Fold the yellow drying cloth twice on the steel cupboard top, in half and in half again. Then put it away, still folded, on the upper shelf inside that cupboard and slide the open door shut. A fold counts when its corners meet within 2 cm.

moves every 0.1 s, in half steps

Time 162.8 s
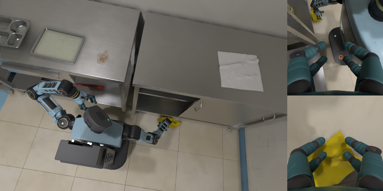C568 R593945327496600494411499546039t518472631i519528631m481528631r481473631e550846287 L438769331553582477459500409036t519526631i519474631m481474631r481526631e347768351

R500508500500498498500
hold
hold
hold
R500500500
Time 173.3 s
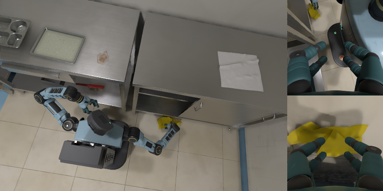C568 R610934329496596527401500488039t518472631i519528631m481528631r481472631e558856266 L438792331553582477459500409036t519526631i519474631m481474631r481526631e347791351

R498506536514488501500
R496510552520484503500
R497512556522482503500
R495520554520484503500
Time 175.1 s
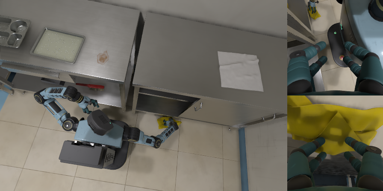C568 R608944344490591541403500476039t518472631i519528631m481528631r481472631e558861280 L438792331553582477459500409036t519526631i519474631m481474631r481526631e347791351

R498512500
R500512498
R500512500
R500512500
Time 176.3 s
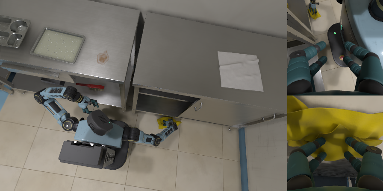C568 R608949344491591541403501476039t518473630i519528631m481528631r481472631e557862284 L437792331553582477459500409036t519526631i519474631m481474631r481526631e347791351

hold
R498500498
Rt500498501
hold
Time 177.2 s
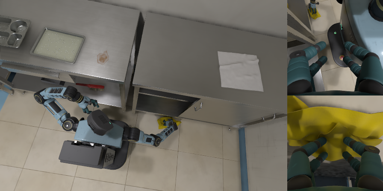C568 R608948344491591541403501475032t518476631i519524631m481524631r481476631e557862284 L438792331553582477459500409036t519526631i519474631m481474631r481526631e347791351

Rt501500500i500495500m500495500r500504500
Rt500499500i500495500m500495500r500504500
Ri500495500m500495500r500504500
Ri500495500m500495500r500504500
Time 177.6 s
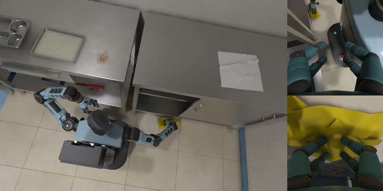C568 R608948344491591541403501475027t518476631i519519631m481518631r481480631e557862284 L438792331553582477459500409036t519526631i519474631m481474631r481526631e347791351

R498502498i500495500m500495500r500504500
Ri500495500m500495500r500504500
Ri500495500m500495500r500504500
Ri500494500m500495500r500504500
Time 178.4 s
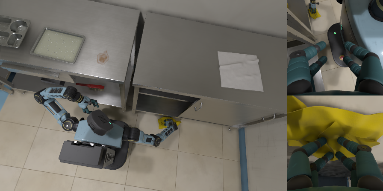C568 R608948344490591541403501475020t518475631i519511632m481507631r481489631e557862284 L438792331553582477459500409036t519526631i519474631m481474631r481526631e347791351

Ri500494499m500495500
Ri500494500m500495500
Ri500494500m500495500
Ri500494500
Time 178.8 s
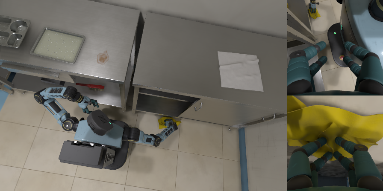C568 R608948344490591541403501476015t518475631i519506632m481502632r481485631e557862284 L437792331553582477459500409036t519526631i519474631m481474631r481526631e347791351

Rt501502499i500496498m500497498r500502499
Rt501510497i500485492m500486492r500515494
Rt500518494i500475484m500476484r500526488
Rt500520493i500473481m500471479r500531483
Ri500479485m500470479
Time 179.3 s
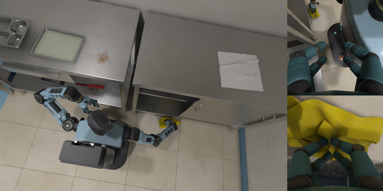C568 R608949344490591541403501475000t518481629i519497628m481502631r481486631e557862284 L438792331553582477459500409036t519526631i519474631m481474631r481526631e347791351

hold
hold
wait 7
R498490494
R495476488
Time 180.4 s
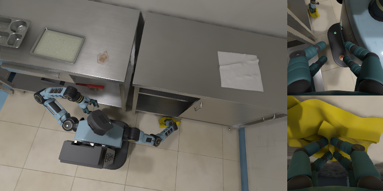C568 R608949343490591541403501475000t518481629i519497628m481502631r481486631e557862284 L438792331553582477459500409036t519526631i519474631m481474631r481526631e347791351

R495456478
R493436470
R486418461498498498500
R478402453494498496500e495464398
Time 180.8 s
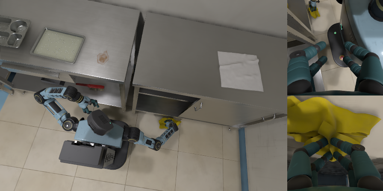C568 R607941339491591541403501476000t518482629i519497628m481502631r481486631e557860273 L438792331553582477459500409036t519526631i519474631m481474631r481526631e347791351

R470392447490498494500e491458394
R463388444488498495500e485454401
R459386446486498493500
R458382450486498493500
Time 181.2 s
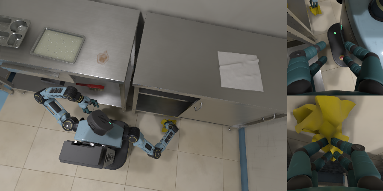C568 R602924331494593535403503475000t518482629i519497628m481502632r481486631e556853257 L438792331553582477459500409036t519526631i519474631m481474631r481526631e347791351

R458380460486498493500
R457376470486498495500e484472453
R457374480486498497500e487486471
R457372486484498497500e491494484
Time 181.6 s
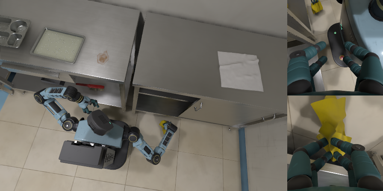C568 R595905325498596528404505474000t518482629i519497628m481502632r481486631e553848248 L438792331553582477459500409036t519526631i519474631m481474631r481526631e347791351

R459372488484498497500e496504498
R459372490484498497500e504502506
R461378490486498497500
R461384490486498497500e524476505
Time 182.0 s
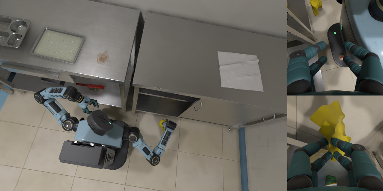C568 R589886324500598521404506473000t518482629i519497628m481502631r481486631e552848247 L438792331553582477459500409036t519526631i519474631m481474631r481526631e347791351

R468398492488498497500e528470505
R472416493490500498500
R482444495492500500500
hold
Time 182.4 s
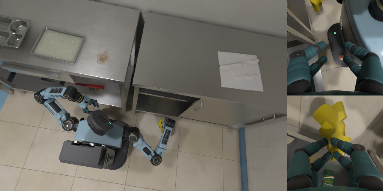C568 R585872322502599515404506472000t518482629i519497628m481502631r481486631e556844248 L438792331553582477459500409036t519526631i519474631m481474631r481526631e347791351

hold
hold
hold
hold
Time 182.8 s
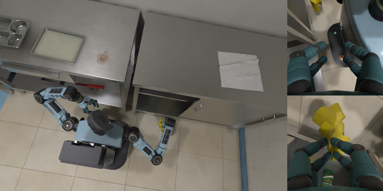C568 R584870322501599514404505472000t518482629i519497628m481502631r481486631e557843249 L438792331553582477459500409036t519526631i519474631m481474631r481526631e347791351

hold
hold
hold
R498498500
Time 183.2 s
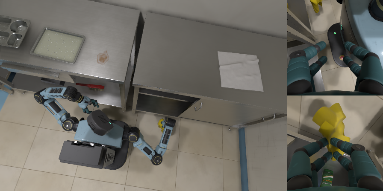C568 R584870322501599514404505472000t518482629i519497628m481502632r481486631e557843249 L438792331553582477459500409036t519526631i519474631m481474631r481526631e347791351

hold
hold
R500498500
R500494500 L498496498
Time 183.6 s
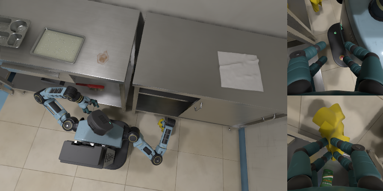C568 R584870322501599514404505472000t518482629i519497628m481502632r481486631e557843249 L438792331553582477459500409036t519526631i519474631m481474631r481526631e347791351

R500488500e500490498 L498490498e500490500
R500480500e500480498 L500480498e500482500
R500472500e498470498 L500472500e500472500
R500464500e498462498 L500464500e500462500
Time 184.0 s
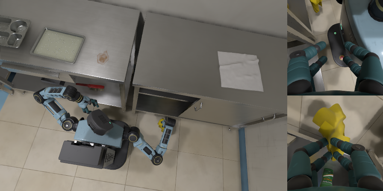C568 R584868322501599514404505472000t518482629i519497628m481502632r481486631e557841249 L438789331553582477459500409036t519526631i519474631m481474631r481526631e347788351

R500454498e498454498 L498456500e500454500
R500446498e498446498 L498446498e500446500
R498438498e500440500 L498438498e500440500
R498430500e502438500 L500430498e502434502
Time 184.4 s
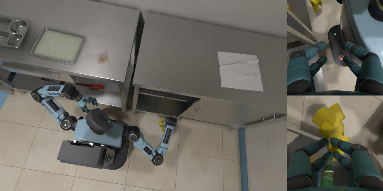C568 R584860322501599514404505472000t518482629i519497628m481502632r481486631e557833249 L438782331553582477459500409036t519526631i519474631m481474631r481526631e347781352

R498426500e504436502 L500426500e504432502
R500428500e504438502 L500430500e504434502
R500434500e502440502 L498436500e502438500
R500438500e500440500 L498440498e500442500
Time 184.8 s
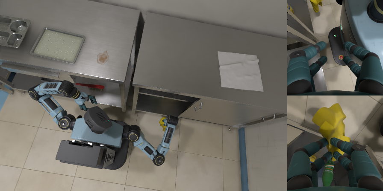C568 R584849322501599514404505472000t518482629i519497628m481502632r481486631e557824249 L438771331553582477459500409036t519526631i519474631m481474631r481526631e347770352

R500436500e500440500 L498438498e500440500
R500436500e500440500 L498438498e500438500
R500436500e500438500 L500436498e500438500
R498440500e498438498 L500440500e500440500
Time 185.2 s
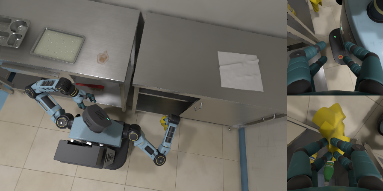C568 R584840322501599514404505472000t518482629i519497628m481502632r481486631e557814249 L438761331553582477459500409036t519526631i519474631m481474631r481526631e347761352

R498438498e498438498 L500440500e500440500
R498438498e500438498 L498438500e500440500
R500438498e500440500 L498440498e500440500
R500436500e500440500 L498438498e500440500
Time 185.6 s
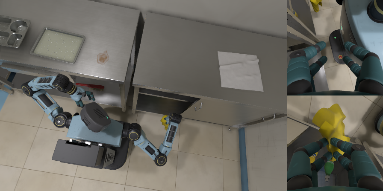C568 R584830322501599514404505472000t518482629i519497628m481502632r481486631e557805249 L438752331553582477459500409036t519526631i519474631m481474631r481526631e347751352

R500438500e500440500 L498440498e500440500
R500436500e500440500 L498438498e500438500
R498440500e500440498 L498440498e500438498
R498440500e500442498 L500442498e500440498
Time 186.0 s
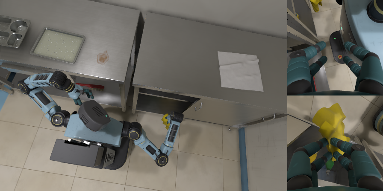C568 R584821322501599514404505472000t518482629i519497628m481502632r481486631e557795249 L438742331553582477459500409036t519526631i519474631m481474631r481526631e347742352

R498442498e500444498 L500444500e500442500
R500442498e500444498 L500444500e500444500
R500444498e498444500 L498444500e500444500
R500442500e500442500 L498442498e500442500
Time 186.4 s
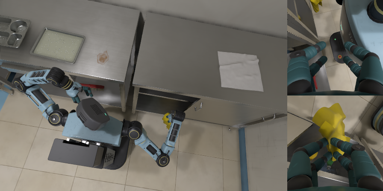C568 R584812322501599514404505472000t518482629i519497628m481502632r481486631e557786249 L438733331553582477459500409036t519526631i519474631m481474631r481526631e347733352

R498438500e500442500 L498438498e500440500
R498440500e500442500 L498440498e500442500
R498438500e500442500 L498440498e500442500
R500440498e500442500 L498440498e500442500
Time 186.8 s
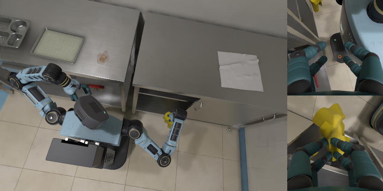C568 R584803322501599514404505472000t518482629i519497628m481502632r481486631e557777249 L438724331553582477459500409036t519526631i519474631m481474631r481526631e347724352

R500442498e500442498 L498444498e500442500
R500444498e498442498 L498444498e500444500
R500440500e500442498 L500442498e500442500
R498442500e500442500 L500442498e500442500
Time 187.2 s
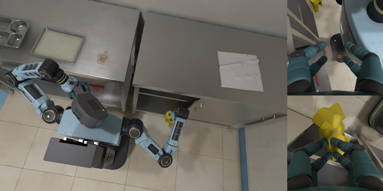C568 R584794322501599514404505472000t518482629i519497628m481502632r481486631e557768249 L438715331553582477459500409036t519526631i519474631m481474631r481526631e347715352

R498440500e500442500 L500442500e500442500
R498442498e498442498 L498442500e500442500
R500440498e498442498 L498442498e498442500
R500438498e500440500 L498438498e500440500
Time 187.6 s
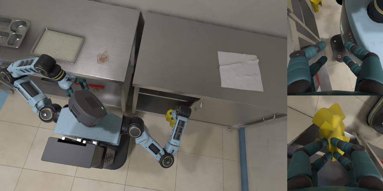C568 R584785322501599514404505472000t518482629i519497628m481502632r481486631e557759249 L438706331553582477459500409036t519526631i519474631m481474631r481526631e347706352

R500438500e500440500 L498440498e500440500
R498440500e500440498 L498442498e498440498
R498446500e498442498 L498448498e496444498
R498454498e496444496 L498454498e494448496
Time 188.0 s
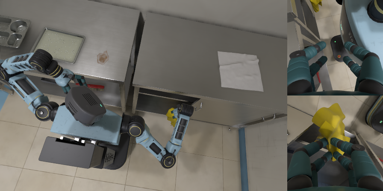C568 R584776322501599514404505472000t518482629i519497628m481502632r481486631e557750249 L438697331553582477459500409036t519526631i519474631m481474631r481526631e347697352

R498462498e496456496 L498462498e496458498
R500470498e498468498 L498472498e498470500
R500480498e498480498 L498482498e500480500
hold
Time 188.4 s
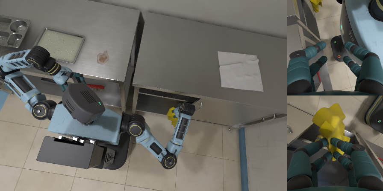C568 R584771322501599514404505472000t518482629i519497628m481502632r481486631e557744249 L438692331553582477459500409036t519526631i519474631m481474631r481526631e347691351

hold
hold
hold
hold
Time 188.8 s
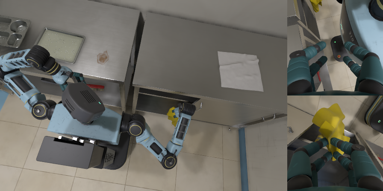C568 R584771322501599514404505472000t518482629i519497628m481502632r481486631e557743248 L438692331553582477459500409036t519526631i519474631m481474631r481526631e347691351

R498496500 L498496500
R498490500e500492500 L498490500e502492500
R498478500e500482500 L498480498e500482500
R498464498e500468500 L498466498e500466500
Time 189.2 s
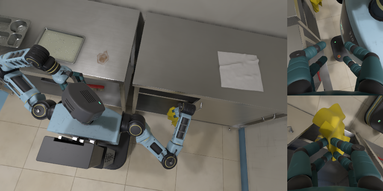C568 R584770322501599514404505472000t518482629i519497628m481502632r481486631e557742249 L438691331553582477459500409036t519526631i519474631m481474631r481526631e347690351

R498452498e500454500 L498454498e500454500
R500440498e502444500 L498440498e502442500
R500428498e504440502 L498430498e506436502
R500430498e504440502 L500430498e506436502
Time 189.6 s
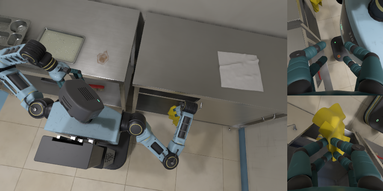C568 R584761322501599514404505472000t518482629i519497628m481502632r481486631e557735249 L438682331553582477459500409036t519526631i519474631m481474631r481526631e347682351

R498434500e502444502 L500434498e504440502
R498442500e500444500 L500442498e500444500
R498442500e500444500 L498444498e500444500
R498440500e500442500 L498442498e500444500
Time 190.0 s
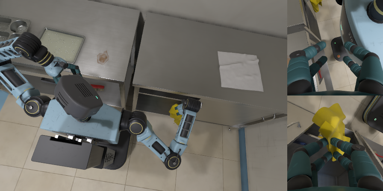C568 R584752322501599514404505472000t518482629i519497628m481502632r481486631e557726249 L438673331553582477459500409036t519526631i519474631m481474631r481526631e347672352

R498442498e498442500 L498444498e500444500
R498440498e498442498 L498442498e500442500
R500440498e498442498 L498442498e500442500
R500438498e500440500 L498440498e500440500
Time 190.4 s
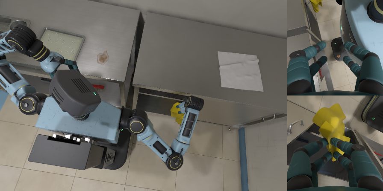C568 R584742322501599514404505472000t518482629i519497628m481502632r481486631e557717249 L438664331553582477459500409036t519526631i519474631m481474631r481526631e347663352

R500438498e500440500 L498440498e500440500
R498440500e500440500 L498440498e500440500
R498440500e500440500 L498440498e500440500
R498440500e500440498 L498440498e500440500
